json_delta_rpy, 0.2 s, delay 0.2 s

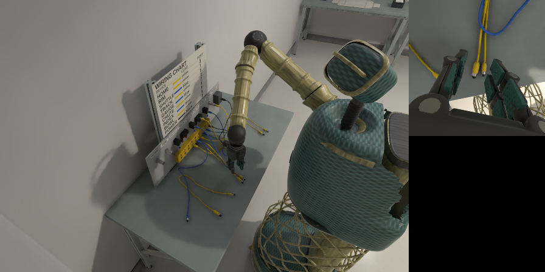R 447 48 87, -3 2 -100, -59 -81 1, 41. Base. Camera 192 824 1109, 35 -63 -70, -90 -44 -5

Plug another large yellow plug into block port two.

{}
